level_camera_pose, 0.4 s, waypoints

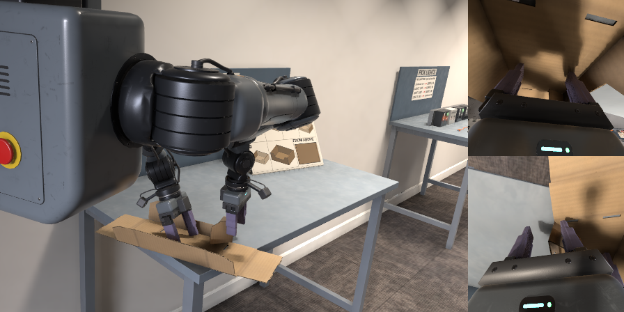R 53 545 1129, 6 99 11, -37 13 -92, 56. L -88 579 1091, 39 90 -16, 38 0 93, 84. Base. Camera 1449, 2 29 96, 100 -9 0
R513636532506599511463513408056 L478645523539590484538500593084 B500500500

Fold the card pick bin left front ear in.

R504635531503600508462509408017 L478646523539591484537500593084
